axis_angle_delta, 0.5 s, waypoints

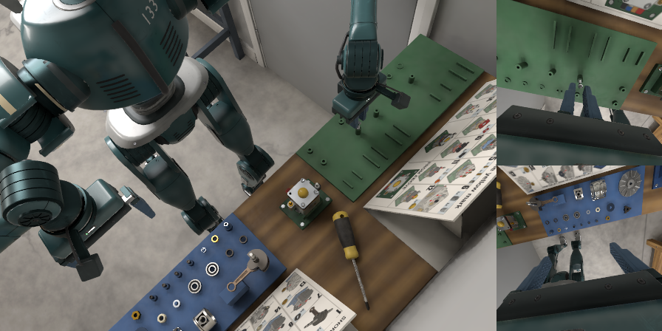R 348 -229 298, 0 0 -100, 0 -100 0, 110. L 404 279 70, 0 0 -100, 1 -100 0, 15. Base. Camera 692 -94 888, -42 14 -89, 66 72 -20

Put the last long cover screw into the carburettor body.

left position: 0.0 0.0 -0.2; gripper: 0.0
base: 0.0 0.0 0.0
